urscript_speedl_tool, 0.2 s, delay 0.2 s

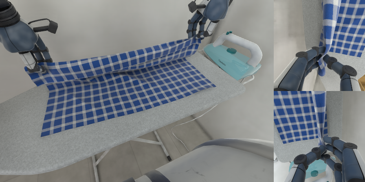R 246 235 499, -7 98 17, -33 -18 93, 0, tips 0 6 141, 23 18 145, 0 23 147, -23 -1 143. L -306 251 332, -7 99 15, 33 17 -93, 0, tips 0 17 142, 23 8 143, 0 0 147, -23 -6 144. Camera 1263, 0 75 66, 100 0 0

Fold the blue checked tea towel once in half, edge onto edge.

speedl(in_tool([-0.003, -0.153, 0.059, 0.11, -0.02, 0.04]), a=5) # right
rq_move(255) # right
set_thumb([0.000, 0.000, 0.000]) # right
set_index([0.000, 0.000, 0.000]) # right
set_middle([0.000, 0.000, 0.000]) # right
set_ring([0.000, 0.000, 0.000]) # right
speedl(in_tool([-0.005, 0.076, 0.070, -0.07, -0.01, 0.04]), a=5) # left
rq_move(255) # left
set_thumb([0.000, 0.000, 0.000]) # left
set_index([0.000, 0.000, 0.000]) # left
set_middle([0.000, 0.000, 0.000]) # left
set_ring([0.000, 0.000, 0.000]) # left
